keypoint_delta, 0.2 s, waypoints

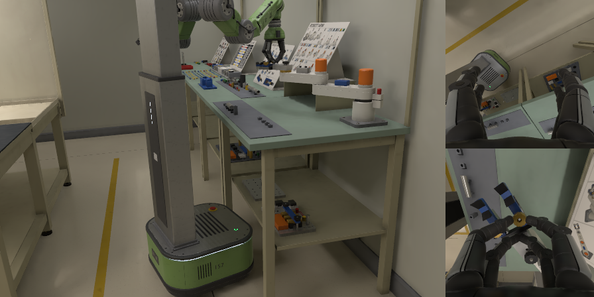R 238 178 1897, 0 100 -1, 97 0 25, 18, tips 19 -17 147, 18 17 146, -18 4 146, -18 -6 146. L -391 204 2209, 0 100 0, 27 0 96, 126, tips 18 74 147, 18 -74 147, -18 -74 147, -18 74 147. Base. Camera 1196, -1 30 95, 100 4 0

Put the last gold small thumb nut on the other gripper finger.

R500499501515499503487499496t500507497i500491497m500489495r500511495 L500501500501499501498500502 B500500500
